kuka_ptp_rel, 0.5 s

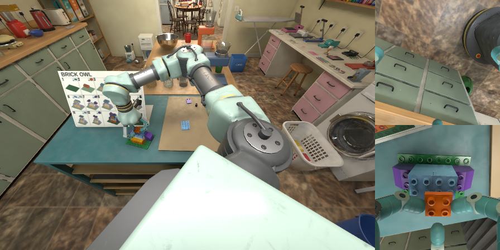R joints 93 43 -104 103 -115 91 40, 488 -212 943, -3 5 -100, -99 14 3, 33, tips 0 -25 133, 22 14 133, -20 11 131. L joints 104 80 -85 117 -128 133 -100, 358 429 1095, 0 0 -100, 0 -100 0, 142, tips 0 82 147, 71 -41 147, -71 -41 147. Torso joints 406. Base. Head -54 50. Camera 71 -61 1437, 38 -52 -77, -81 -59 0

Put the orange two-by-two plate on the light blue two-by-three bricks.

R: PTP_REL {A1 -0.87, A2 -1.10, A3 0.25, A4 -0.67, A5 -0.24, A6 -0.42, A7 1.25}
R: GRIP(18.0)
R: SET_index({index_x 1.3, index_y -0.4, index_z 0.1})
